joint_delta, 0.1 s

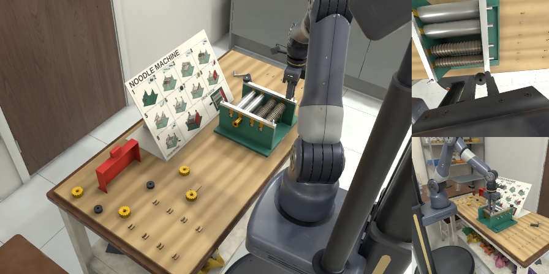R joints 64 35 92 0 53 -69, 256 -391 927, 0 0 -100, 9 -100 0, 24. Torso joints 505. Base. Camera -36 744 1791, 35 -64 -69, -87 -49 1

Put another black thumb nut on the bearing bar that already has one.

R520510484497507455476 B500500500
